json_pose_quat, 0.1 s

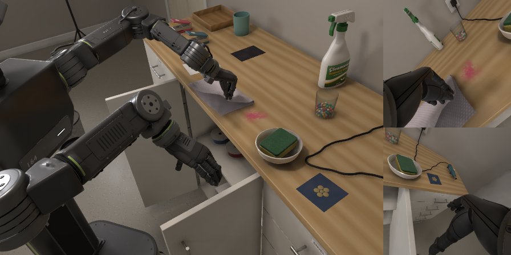R 548 26 1015, 0 0 -100, 100 0 0, 81, tips 13 -10 103, 18 89 104, 3 90 105, -11 90 102, -24 88 86. L 505 430 942, 0 0 -100, -73 -68 0, 0, tips 11 -36 105, 17 -43 106, 3 -40 106, -10 -38 103, -24 -40 92. Camera 773 -417 1562, -35 69 -64, 93 35 -13
{"right": {"position": [0.548, 0.026, 1.015], "rotation": [0.000, -0.707, -0.707, 0.001], "gripper": 0.081, "thumb": [0.013, -0.010, 0.103], "index": [0.018, 0.089, 0.104], "middle": [0.003, 0.090, 0.105], "ring": [-0.011, 0.090, 0.102], "little": [-0.024, 0.088, 0.086]}, "left": {"position": [0.505, 0.430, 0.942], "rotation": [0.001, 0.916, -0.400, -0.001], "gripper": 0.000, "thumb": [0.011, -0.036, 0.105], "index": [0.017, -0.043, 0.106], "middle": [0.003, -0.040, 0.106], "ring": [-0.010, -0.038, 0.103], "little": [-0.024, -0.040, 0.092]}}

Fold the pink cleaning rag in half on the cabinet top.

{"left": {"position": [0.503, 0.426, 0.940], "rotation": [0.000, 0.913, -0.408, 0.003], "thumb": [0.014, -0.054, 0.099], "index": [0.016, -0.032, 0.102], "middle": [0.004, -0.035, 0.104], "little": [-0.023, -0.040, 0.092]}}
